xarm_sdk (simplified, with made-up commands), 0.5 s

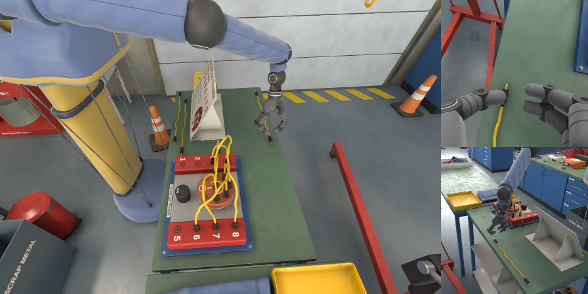R 893 -19 78, 6 -33 -94, -92 -38 8, 27, tips 0 -26 158, 15 25 160, -15 24 160. Base. Camera 794 -788 808, -13 65 -75, 98 18 -1
arm.set_servo_cartesian([893.3, -18.6, 77.7, 175.3, -19.0, -66.3])
arm.set_gripper_position(153)
arm.move_thumb(0.0, -25.5, 158.4)
arm.move_index(15.2, 24.5, 159.9)
arm.move_middle(-15.2, 24.3, 160.3)
base.move(0.0, 0.0, 0.0)

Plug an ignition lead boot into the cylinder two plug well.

arm.set_servo_cartesian([903.8, 2.9, 39.1, 179.9, -22.8, -76.5])
arm.move_index(15.2, 24.4, 160.0)
arm.move_middle(-15.2, 24.3, 160.5)
base.move(0.0, 0.1, 0.0)
